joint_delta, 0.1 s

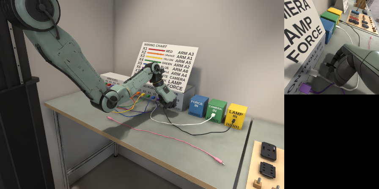R joints -65 30 81 -21 -94 90, 407 575 42, -12 38 -92, 90 -34 -26, 0, tips 24 42 128, 25 67 131, 8 54 75, -14 52 67. Torso joints 662. Base. Camera 514 -430 493, -24 90 -36, 96 27 4

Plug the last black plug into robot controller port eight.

R501514475503523504501t501507497i501494497m500499500r500500500 B500500500
